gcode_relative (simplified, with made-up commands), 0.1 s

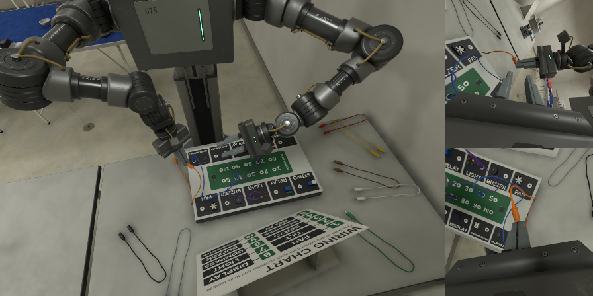R 446 -19 173, 26 24 -93, 68 -73 0, 2. L 445 115 226, 11 -94 -32, -58 -32 75, 27. Base. Camera 862 130 831, -57 -2 -82, 5 100 -6

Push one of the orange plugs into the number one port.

T1 G91 G1 X5.4 Y3.9 Z1.0 A0.6 B-0.6 C2.8 S0.0
T2 G91 G1 X5.9 Y-11.2 Z-8.8 A-2.4 B1.7 C0.1 S26.7
